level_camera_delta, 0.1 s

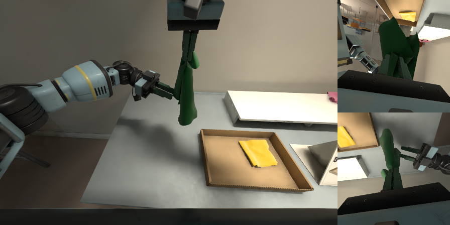R 52 130 356, 0 98 21, -100 1 -5, 2. L 8 272 365, 90 21 -37, 38 0 93, 24. Base. Head 0 46. Camera 578, 0 72 70, 100 0 0

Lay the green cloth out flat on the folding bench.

R500500500500500500502 L499500500500500500496 B500500500
